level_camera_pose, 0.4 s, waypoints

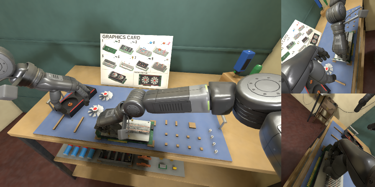R -141 483 285, -9 100 1, -98 -9 15, 6, tips 17 32 106, 18 62 108, 7 44 74, -10 40 66, -21 39 59. L -234 333 302, 0 100 0, -85 -1 -53, 58, tips 15 -10 124, 21 -83 126, 4 -83 125, -12 -84 122, -27 -85 109. Base. Camera 515, -1 68 74, 100 2 0
R465621321491600501402491515006t500500500i500500500m500500500r500500500l500500500 L441583326500600500415499447058t500500500i500500500m500500500r500500500l500500500 B500500500

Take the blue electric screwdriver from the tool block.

R465618321491600501402491515006t500499500 L441583326500600500415500447058i500499500
